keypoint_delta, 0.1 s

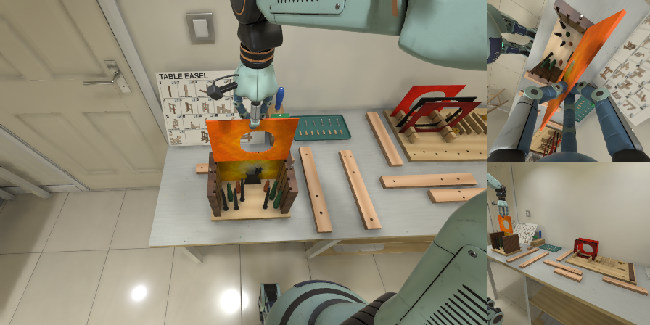R 21 365 357, -1 100 -3, -4 3 100, 0, tips 0 -10 147, 5 4 145, -5 4 146. Base. Camera 742, 0 84 55, 100 0 0

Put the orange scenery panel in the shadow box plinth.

R501505500501499491500500510t500518490i481488486m519488485 B500500500
